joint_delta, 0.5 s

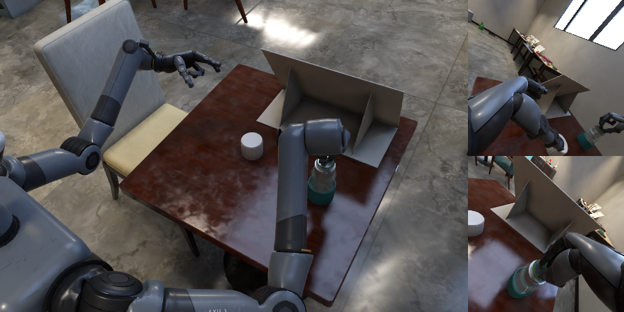R joints 44 54 -20 95 54 -79 21, 680 -300 915, 3 2 -100, 99 16 3, 5, tips 17 35 124, 24 57 125, 6 56 125, -14 42 56. L joints 49 15 20 70 69 -79 25, 732 154 953, -11 -96 -26, -99 11 0, 94, tips 17 9 123, 29 -102 125, 6 -102 125, -13 -40 67. Torso joints 505. Camera 50 -562 1692, 49 44 -75, 61 -79 -7

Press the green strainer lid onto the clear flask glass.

R549496499491518462500519t500488499i501513499m500514499r500499504 L500500500499500500499499t500500501i500501500m500500500r500500500
